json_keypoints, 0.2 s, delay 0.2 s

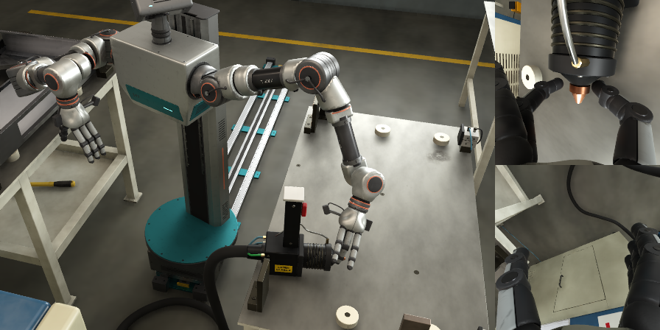R 508 75 282, 0 0 -100, 0 100 0, 126, tips 0 -75 145, 23 74 147, 0 74 147, -23 74 147. L 254 833 56, 64 2 -77, -70 -42 -58, 36, tips 0 28 144, 23 -94 136, 0 -26 146, -23 -92 138. Base. Camera 1212 1202 1210, -63 -45 -63, -58 81 0
{"right": {"points": [507.8, 74.7, 402.2, 507.8, 1.6, 282.2, 507.9, 147.7, 282.1], "thumb": [0.0, -75.3, 145.1], "index": [23.0, 73.6, 146.7], "middle": [0.0, 73.6, 146.7], "ring": [-23.0, 73.6, 146.7]}, "left": {"points": [177.6, 830.5, 148.7, 234.4, 821.0, 39.7, 273.6, 844.5, 72.7], "thumb": [0.0, 27.9, 144.4], "index": [23.0, -94.3, 136.2], "middle": [0.0, -26.2, 146.1], "ring": [-23.0, -92.0, 137.8]}, "base": [0.0, 0.0, 0.000]}

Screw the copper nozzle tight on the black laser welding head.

{"right": {"points": [508.2, 75.0, 401.6, 508.2, 1.9, 281.6, 508.2, 148.0, 281.6]}, "left": {"points": [229.7, 861.9, 169.4, 237.8, 822.2, 54.1, 277.2, 845.9, 57.9], "thumb": [0.0, 20.7, 145.4], "index": [23.0, -102.3, 129.2], "middle": [0.0, -19.2, 147.1], "ring": [-23.0, -102.2, 129.0]}}
